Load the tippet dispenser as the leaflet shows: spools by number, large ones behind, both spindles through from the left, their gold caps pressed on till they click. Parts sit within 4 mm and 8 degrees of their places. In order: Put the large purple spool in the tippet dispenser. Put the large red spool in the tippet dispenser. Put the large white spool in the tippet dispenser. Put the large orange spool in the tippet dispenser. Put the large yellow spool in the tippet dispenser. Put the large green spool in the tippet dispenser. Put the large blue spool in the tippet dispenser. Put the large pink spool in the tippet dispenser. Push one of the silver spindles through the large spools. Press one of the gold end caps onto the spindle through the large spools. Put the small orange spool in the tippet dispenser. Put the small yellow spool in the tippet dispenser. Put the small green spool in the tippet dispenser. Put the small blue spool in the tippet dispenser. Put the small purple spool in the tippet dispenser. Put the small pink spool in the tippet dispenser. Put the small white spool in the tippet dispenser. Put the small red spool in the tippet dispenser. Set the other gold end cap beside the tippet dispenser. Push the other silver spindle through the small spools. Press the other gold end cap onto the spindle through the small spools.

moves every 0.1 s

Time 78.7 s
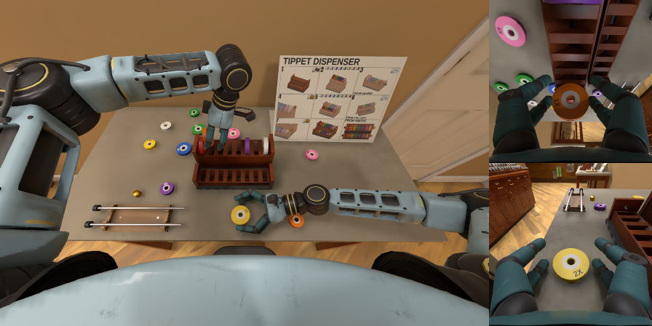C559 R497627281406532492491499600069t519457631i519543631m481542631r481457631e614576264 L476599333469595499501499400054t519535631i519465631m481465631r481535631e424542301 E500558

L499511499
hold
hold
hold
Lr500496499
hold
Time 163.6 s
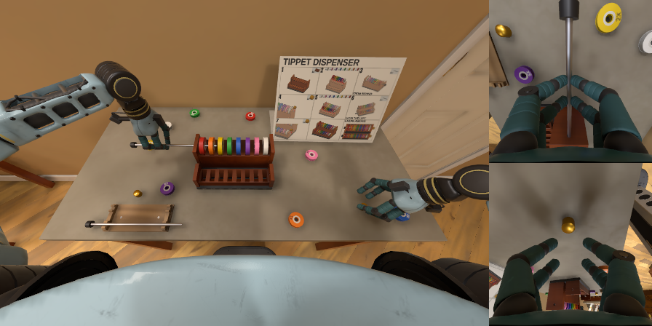C559 R592622289460591515466500406035t519474631i519525631m481526631r481474631e619561205 L430609334500600500501500600001t519506630i519490630m481490630r481507630e383550273 E500558

L507499499
L507499499
L507499499
L507499499
L507499499
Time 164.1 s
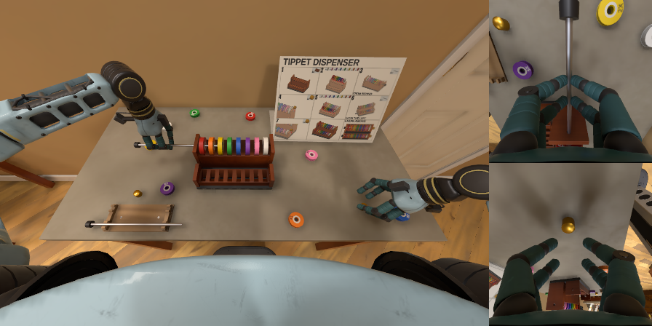C559 R592622289460591515466500406035t519474631i519525631m481526631r481474631e619561205 L433609334500600500501500600001t519506630i519490630m481490630r481507630e384550275 E500558

L507499499
L507499499
L508499499
L508499499
L508499499
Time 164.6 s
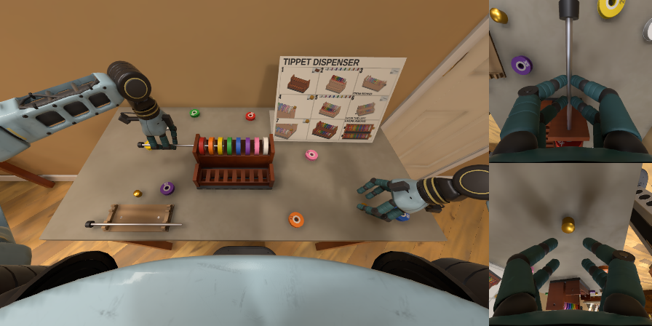C559 R592622289460591515466500406035t519474631i519525631m481526631r481474631e619561205 L436609334500600500501500600001t519506630i519490630m481490630r481507630e385551277 E500558

L507499498
L507499498
L507499499
L508499499i500540467r500466476
L507499499
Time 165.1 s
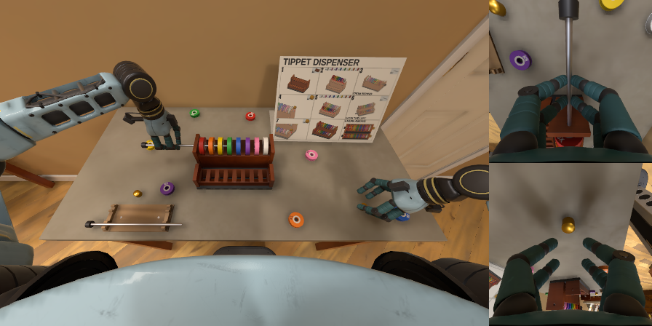C559 R592622289460591515466500406035t519474631i519525631m481526631r481474631e619561205 L439609334500600500500500600001t519506630i519490630m481490630r481507630e387551278 E500558

L507499499
L507499499
L507499499
L507499499
L507499499
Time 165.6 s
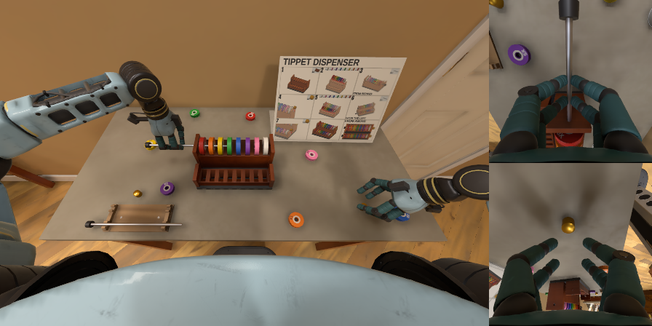C559 R592622289460591515466500406035t519474631i519525631m481526631r481474631e619561205 L442609334500600500501500600001t519507630i519490630m481490630r481507630e388551280 E500558

L507499499
L507499499
L507499499
L508499499
L508499499
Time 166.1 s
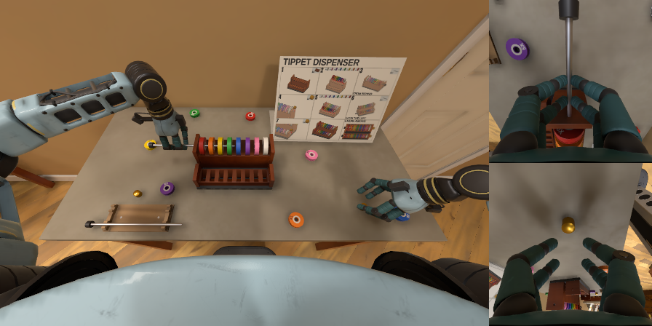C559 R592622289460591515466500406035t519474631i519525631m481526631r481474631e619561205 L445609334500600500501500600001t519507630i519490630m481490630r481507630e389551281 E500558

L508499499
L507499499
L507499499
L507499499
L507498499
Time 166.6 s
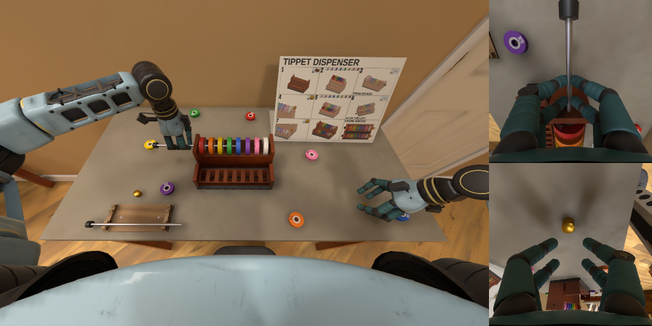C559 R592622289460591515466500406035t519474631i519525631m481526631r481474631e619561205 L448609334500600500501500600001t519506630i519490630m481490630r481507630e391551283 E500558

L506498499
L505498499
L504498499
hold
hold
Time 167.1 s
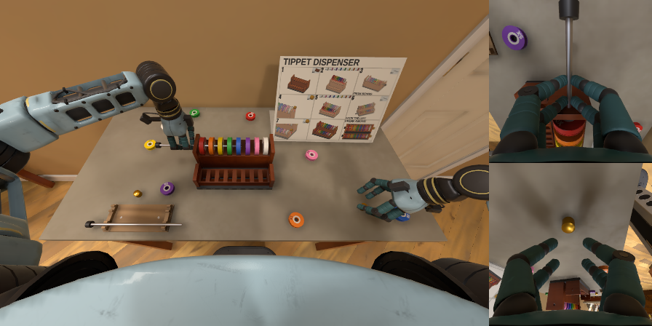C559 R593622289461591515466500406035t519474631i519525631m481526631r481474631e619561205 L450609334500600500500500600001t519507630i519490630m481490630r481507630e392551284 E500558

hold
L500499499t500478487i500536473m500533478r500470480
Lt500490496i500517492m500515493r500486494
Lt500501500i500499500m500499500r500501500
Lt500503500i500497500m500497500r500503500
Lt500504500i500496500m500496500r500504500
Lt500509500i500493500m500493500r500509500
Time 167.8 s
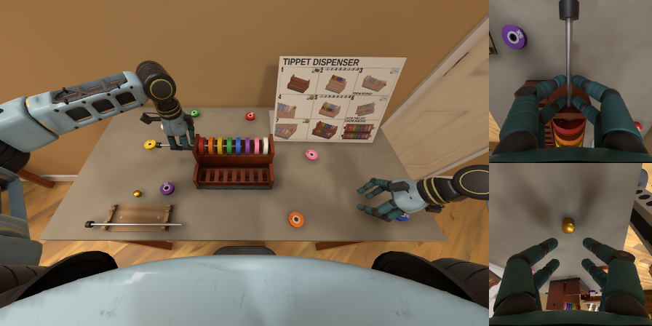C559 R592622289460591515466500406035t519474631i519525631m481526631r481474631e619561205 L450609334500600500500500600007t519510630i519486631m481486631r481510631e392551284 E500558

hold
Li500497500m500497500
hold
hold
L500500499t500505501i500496500m500496500r500505500
Lt500508501i500493500m500492500r500508500
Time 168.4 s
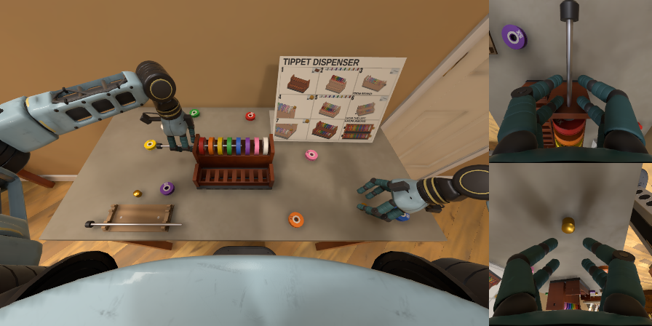C559 R592622289460591515466500406035t519474631i519525631m481526631r481474631e619561205 L450609334501600500500500600022t519519631i519481631m481481631r481519631e392551284 E500558

Li500493500m500493500
Lt500504500
hold
hold
L499500499
L492500499
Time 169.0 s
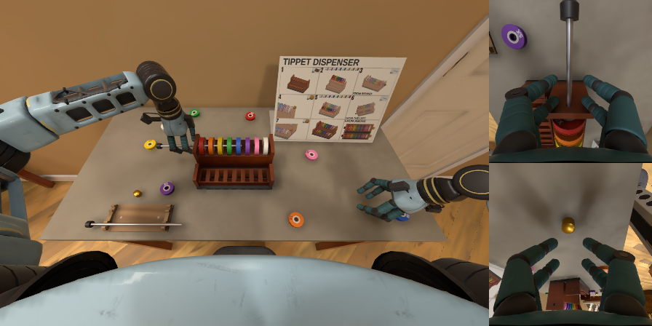C559 R592622289460591515466500406035t519474631i519525631m481526631r481474631e619561205 L451609334501600500500500600036t519526631i519474631m481474631r481526631e392551284 E500558

L482500499
L469500499
L458500499e481496479
L451500499
L449499499
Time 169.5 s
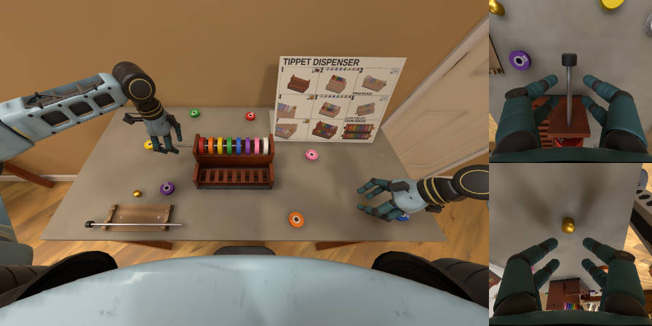C559 R592622289460591515466500406035t519474631i519525631m481526631r481474631e619561205 L436609334501600501500499600036t519526631i519474631m481474631r481526631e386551278 E500558

L449498499
L450498498
L458499498
L468500498
L481500499
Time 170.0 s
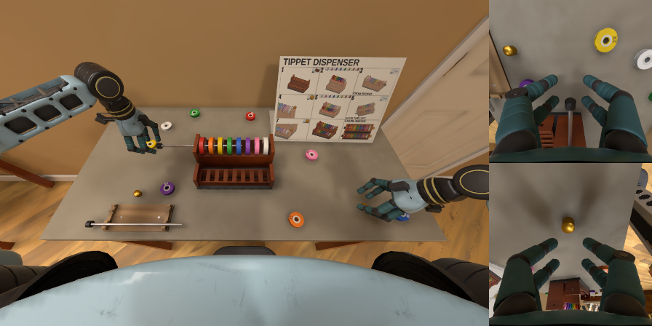C559 R593621289460591515466500406035t519474631i519525631m481526631r481474631e619561205 L419609334501600500501500600036t519526631i519474631m481474631r481526631e380551268 E500558

hold
L497499499
hold
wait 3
L500501499t500496500i500503500m500504500r500496500
Lt500495500i500505500m500505500r500495500
